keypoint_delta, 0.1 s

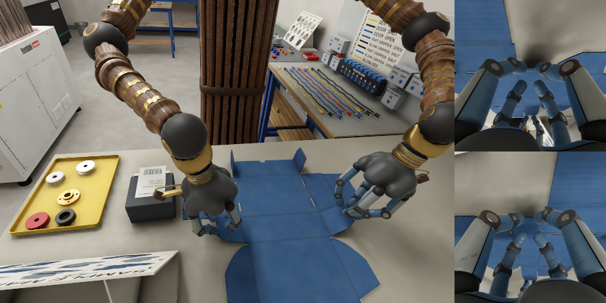R 12 504 319, 26 96 3, 61 -19 77, 30, tips 0 -28 181, 26 -5 181, 0 22 179, -22 0 179. L 362 480 356, -29 96 -4, 75 21 -63, 28, tips 0 26 181, 25 3 180, 0 -22 179, -22 0 179. Base. Camera 549, 4 64 76, 100 -6 0

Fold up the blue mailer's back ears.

R517477504515498504509497498t500504498i495505498m500501501r500500500 L469486499485497502492496496t500497498i496494498m500500500r500500500 B500500500
